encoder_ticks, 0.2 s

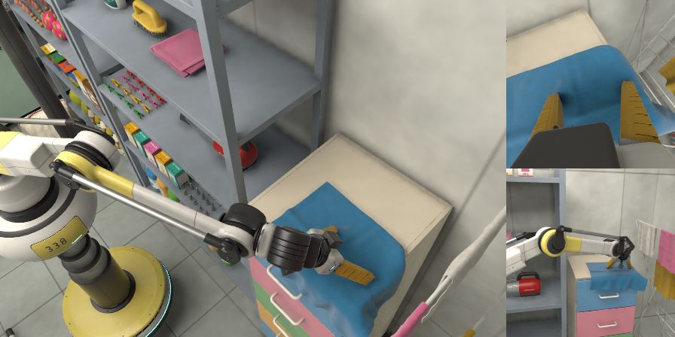R joints -25 75 104 34 66 -59, 788 504 1029, 15 63 -76, 97 -23 0, 111. Torso joints 215. Camera 1016 84 1927, -51 37 -78, 67 74 -8
1760,2897,3236,2433,2800,1381,111,215

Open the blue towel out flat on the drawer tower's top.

1753,2906,3242,2449,2779,1382,111,215
